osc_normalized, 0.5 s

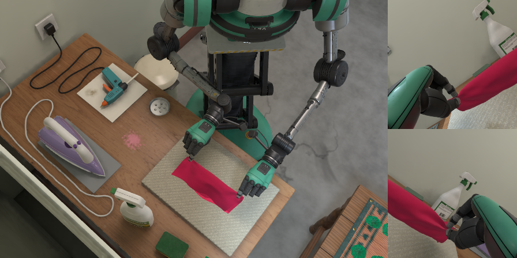R 420 -234 94, 50 -46 -74, 56 -48 68, 0, tips 12 38 123, 17 50 124, 7 45 63, -10 43 56, -22 42 51. L 562 -81 92, 50 -46 -74, -52 52 -68, 0, tips 16 -40 124, 18 -54 125, 7 -45 63, -10 -42 56, -22 -42 51. Camera 880 -322 1260, -44 8 -90, 9 99 5

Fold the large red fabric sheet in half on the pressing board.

[-0.209, 0.198, -0.248, -0.002, -0.004, 0.000, 1.00, 0.000, 0.000, 0.000, 0.000, 0.000, 0.000, 0.000, 0.000, 0.000, 0.000, 0.000, 0.000, 0.000, 0.000, 0.000, -0.211, 0.191, -0.251, 0.000, 0.000, 0.000, 0.99, 0.000, 0.000, 0.000, 0.000, 0.000, 0.000, 0.000, 0.000, 0.000, 0.000, 0.000, 0.000, 0.000, 0.000, 0.000]
